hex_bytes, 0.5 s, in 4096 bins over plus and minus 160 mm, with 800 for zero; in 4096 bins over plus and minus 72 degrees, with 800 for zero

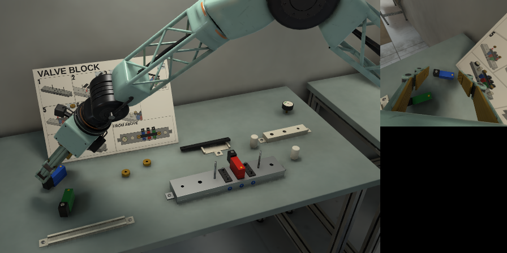R -375 740 848, -57 79 22, 37 0 93, 100. Camera 823, 1 58 81, 100 -1 0

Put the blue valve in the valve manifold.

6CB80E96E7EB80B8146E8
